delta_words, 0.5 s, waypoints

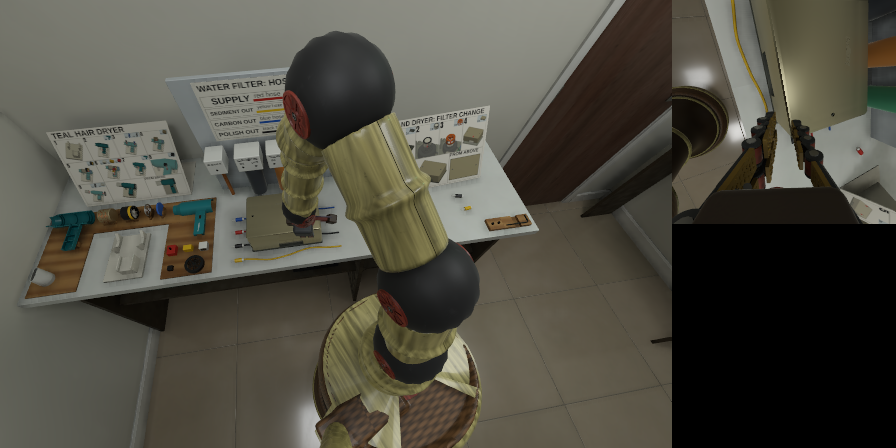R -94 830 478, -3 94 33, -1 -33 94, 20. Head -32 59. Camera 993, 0 86 51, 100 0 0

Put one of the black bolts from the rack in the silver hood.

R right 130 down 2 away 30 tipnear 18 cw 24 tipleft 2
